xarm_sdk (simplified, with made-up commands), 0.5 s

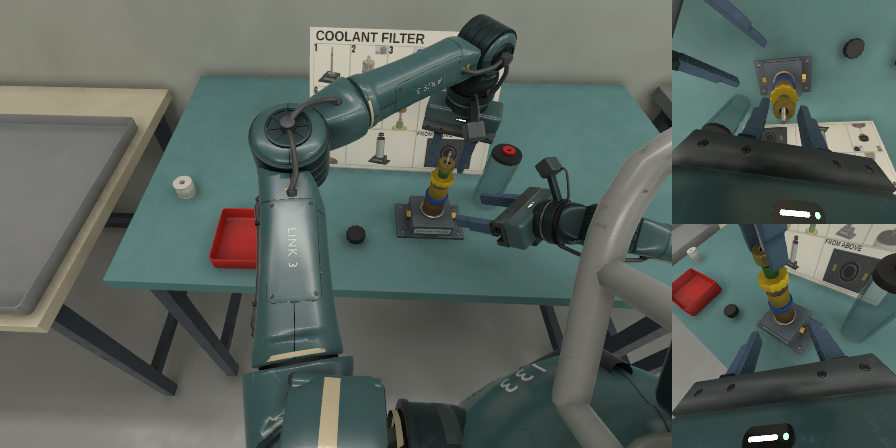R 470 -18 966, 58 59 -56, 72 -70 1, 66. L 527 41 1028, 0 0 -100, 29 96 0, 40. Base. Camera 34 207 1483, 60 4 -80, 6 -100 0
right.set_servo_cartesian([469.6, -18.3, 965.9, 179.1, -55.8, 46.6])
right.set_gripper_position(508)
left.set_servo_cartesian([527.1, 40.6, 1028.1, -179.8, -0.1, 163.4])
left.set_gripper_position(309)
base.move(0.0, 0.0, 0.0)

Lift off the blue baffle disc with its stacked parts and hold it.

right.set_servo_cartesian([469.7, -18.2, 965.9, 179.1, -55.8, 46.6])
left.set_servo_cartesian([527.0, 40.4, 1028.5, -179.7, -0.1, 191.3])
left.set_gripper_position(139)
